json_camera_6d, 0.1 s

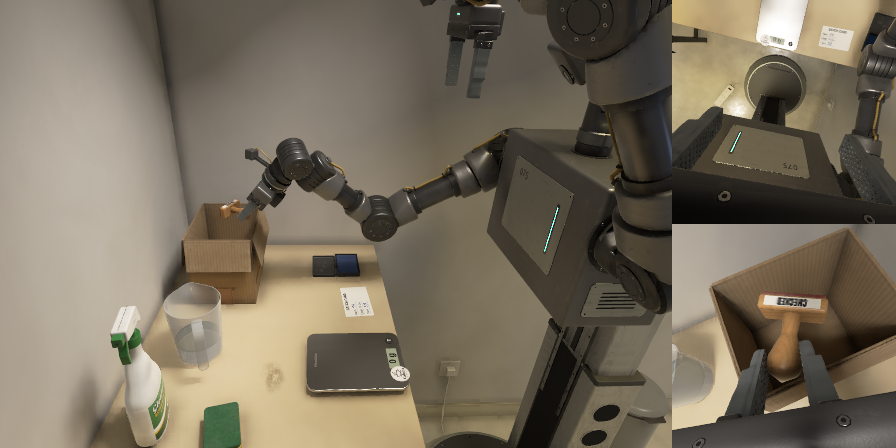R -232 -30 1053, -65 58 49, 19 -51 84, 29. L 217 -240 707, -3 88 47, -5 -47 88, 110. Camera 1623, 3 -88 -47
{"right": {"position": [-0.232, -0.030, 1.053], "rotation": [-0.736, -0.639, -0.222, 0.185, -0.506, 0.842], "gripper": 0.029}, "left": {"position": [0.217, -0.240, 0.707], "rotation": [-0.998, -0.002, -0.059, -0.051, -0.467, 0.883], "gripper": 0.110}}

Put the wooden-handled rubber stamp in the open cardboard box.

{"right": {"position": [-0.272, -0.042, 1.059], "rotation": [-0.856, -0.467, -0.223, 0.045, -0.497, 0.867], "gripper": 0.022}, "left": {"position": [0.217, -0.241, 0.707], "rotation": [-0.998, -0.001, -0.058, -0.051, -0.467, 0.883], "gripper": 0.110}}
